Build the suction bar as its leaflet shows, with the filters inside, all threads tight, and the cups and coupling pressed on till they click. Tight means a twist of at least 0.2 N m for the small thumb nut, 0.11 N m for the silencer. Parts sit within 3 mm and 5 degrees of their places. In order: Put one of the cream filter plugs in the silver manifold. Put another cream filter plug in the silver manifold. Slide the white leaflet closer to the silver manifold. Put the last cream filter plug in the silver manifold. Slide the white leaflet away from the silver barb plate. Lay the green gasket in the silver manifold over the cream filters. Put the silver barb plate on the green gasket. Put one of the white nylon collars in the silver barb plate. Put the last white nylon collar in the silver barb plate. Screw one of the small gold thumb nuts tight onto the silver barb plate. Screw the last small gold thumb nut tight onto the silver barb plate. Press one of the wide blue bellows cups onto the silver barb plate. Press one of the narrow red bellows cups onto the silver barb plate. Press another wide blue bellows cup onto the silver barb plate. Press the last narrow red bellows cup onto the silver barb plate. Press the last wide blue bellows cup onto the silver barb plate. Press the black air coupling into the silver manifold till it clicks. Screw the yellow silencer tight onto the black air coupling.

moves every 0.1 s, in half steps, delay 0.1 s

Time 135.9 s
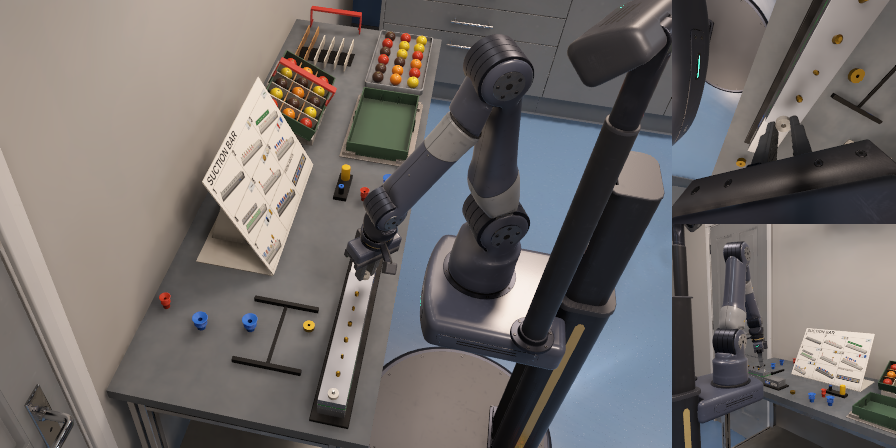C545 R529782495491599512417499445020e574651498

hold
hold
hold
R500500502
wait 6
R500500500
hold
hold
R500500502
hold
hold
hold
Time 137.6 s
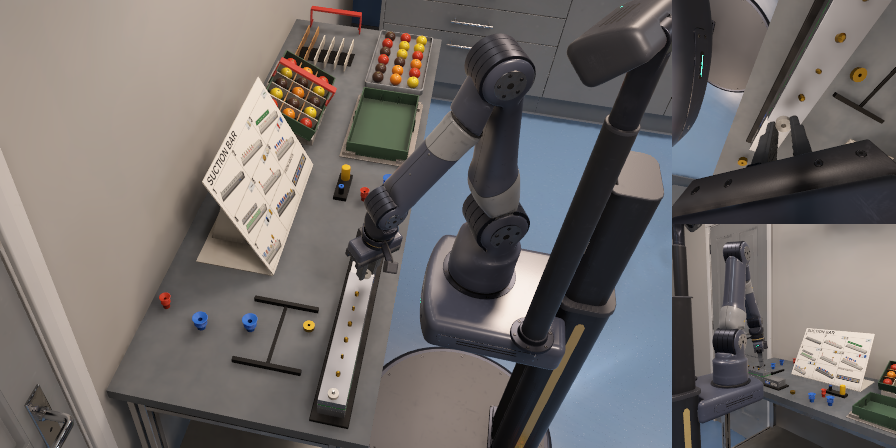C545 R529782496491599512417500445020e575650498

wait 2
R493502509
R488504516
R488508516
R492512513
R493514509
R499516504
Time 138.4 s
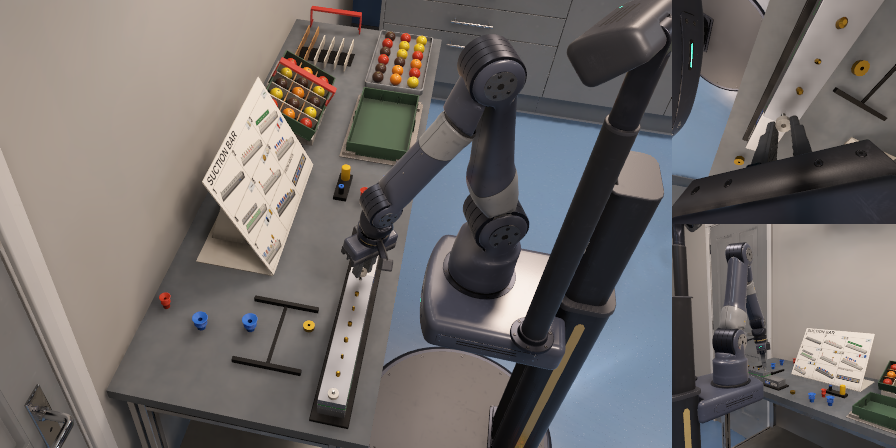C545 R527784499492599512417500445020e571651498

R500518500
R500518500
R500516502
R502514502
R502508500
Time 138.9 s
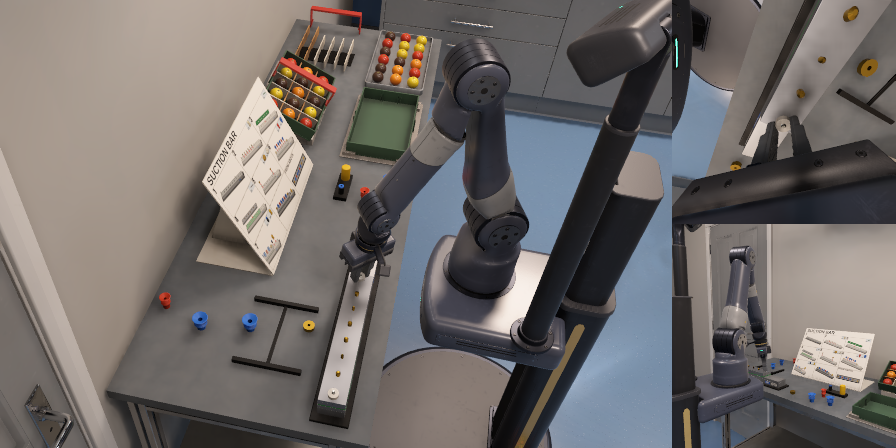C545 R526788499492599512417500445020e565653498

hold
hold
R500504500500500500525
hold
hold
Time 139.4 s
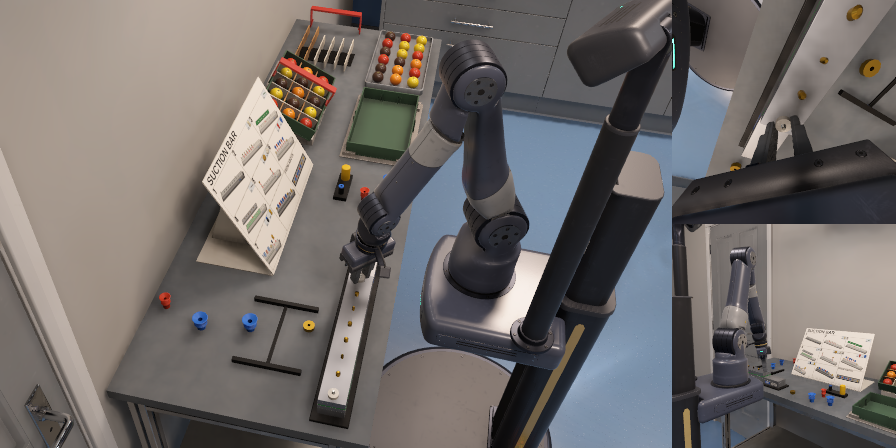C545 R526789499491599513417500445025e564653497

hold
hold
hold
R505494503
R504480501
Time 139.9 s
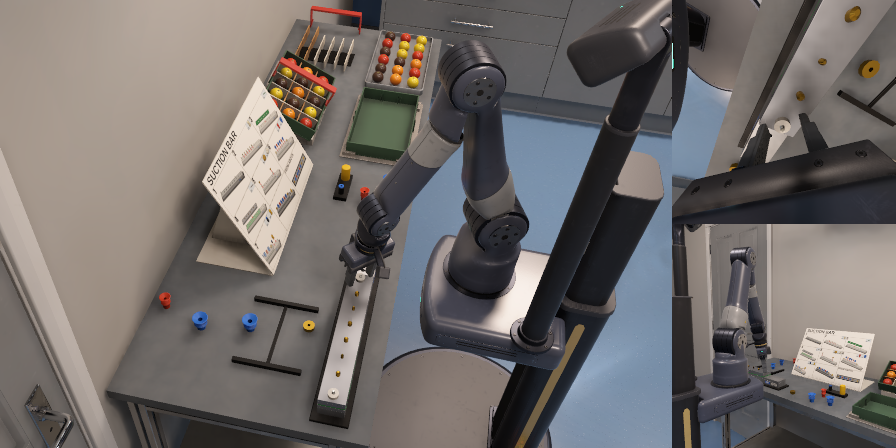C545 R526789499492599513417500445045e564654497

R492468491498504500500
R476466476494512499500
R455476459491522497500
R441492447491526497500
R432506440491528497500
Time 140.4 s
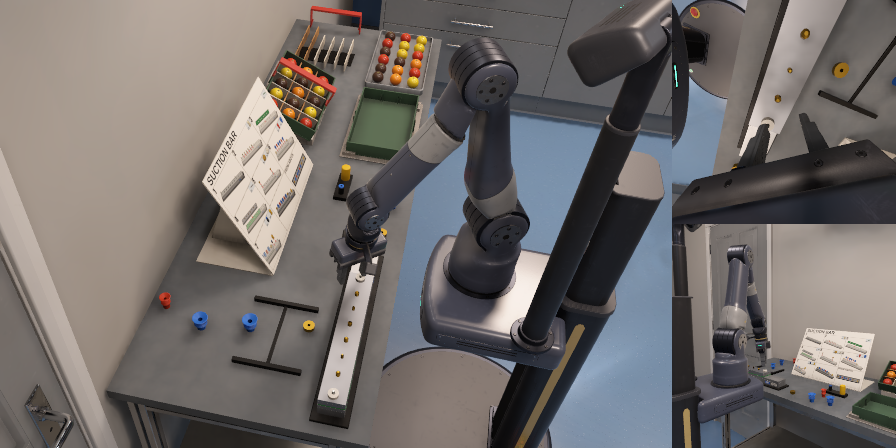C545 R519783492494599509411499455045e568652497

R429516439489528498500
R432528442489528498500
R437540447491528497500
R451544459491526497500
R472540476493518497500
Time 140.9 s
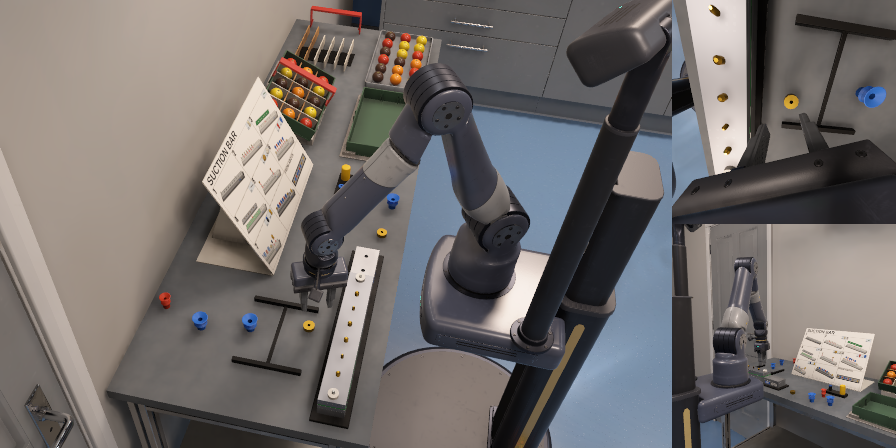C545 R501790476499600503402499480045e550661490

R488528490496510499500
R497516496498506500500
hold
R502500502
hold
hold
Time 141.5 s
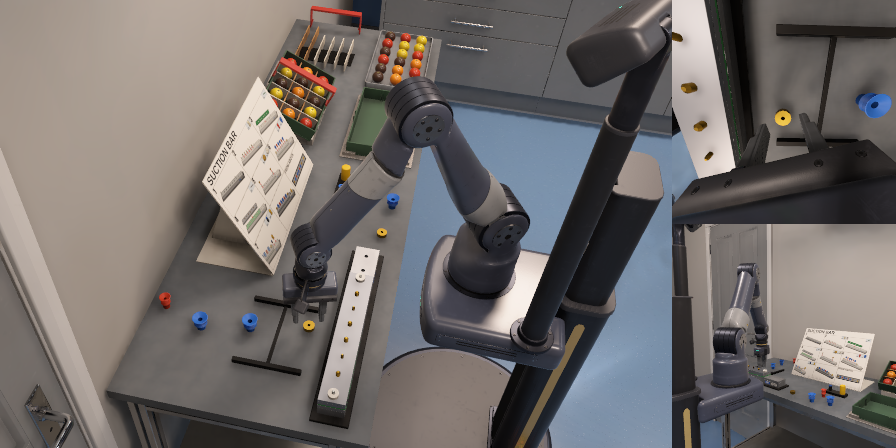C545 R498796474500600500401500488045e542666487

hold
R502518502
R505534503
R504534501498500500500
R502524502
R502514502
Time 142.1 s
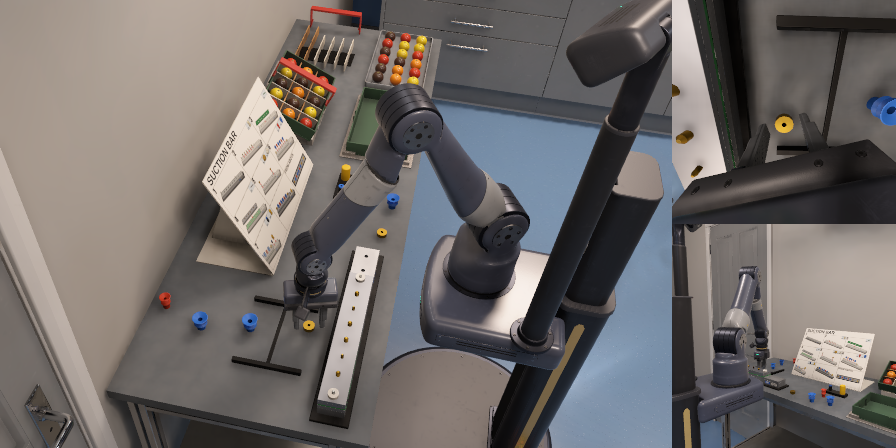C545 R499802474500600499401500488045e538669486

R502506502
hold
R500500502
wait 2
R502498500500500500470
hold
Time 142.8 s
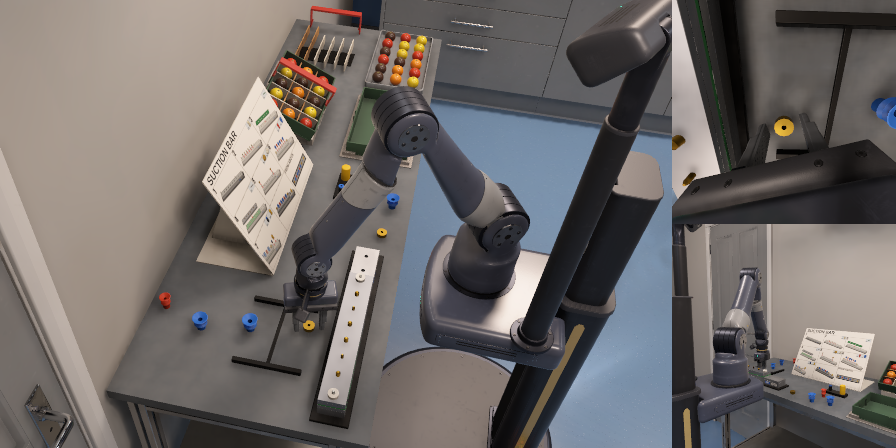C545 R499804474500600499401500488045e537670486

hold
hold
hold
hold
R502496502500498500500
R504478497500488500500
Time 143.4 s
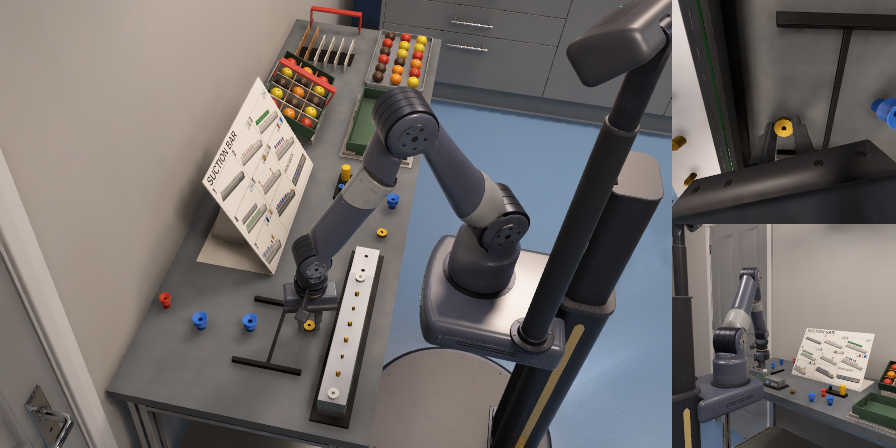C545 R499804474500600499401500488024e537670486

R504458489500476500500
R513444468500458500500
R520438446500442500500
R525444431500436500500
R528450423500434500500
